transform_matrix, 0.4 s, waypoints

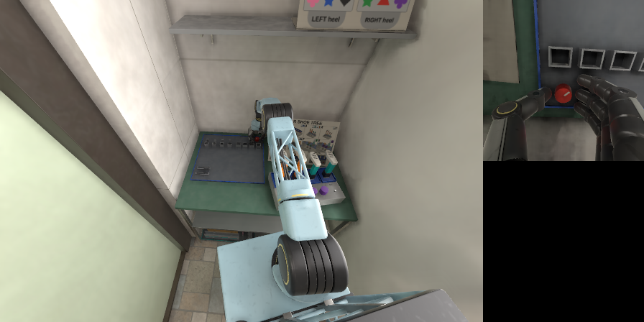R 956 -152 33, 1 3 -100, 27 96 3, 45, tips 0 -35 176, 30 33 178, 0 33 178, -30 33 178. Base. Camera 15 186 951, 62 -14 -77, -22 -98 0
matrix: -0.963 0.270 0.010 0.956 0.271 0.962 0.027 -0.152 -0.003 0.028 -1.000 0.033; gripper: 0.045; thumb: 0.000 -0.035 0.176; index: 0.030 0.033 0.178; middle: 0.000 0.033 0.178; ring: -0.030 0.033 0.178
base: 0.000 0.000 0.000

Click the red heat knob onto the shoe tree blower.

matrix: -0.963 0.271 0.010 0.956 0.271 0.962 0.027 -0.152 -0.003 0.028 -1.000 0.033; gripper: 0.027; thumb: 0.000 -0.025 0.176; index: 0.030 0.023 0.178; middle: 0.000 0.023 0.178; ring: -0.030 0.023 0.178
base: 0.000 0.000 -0.001
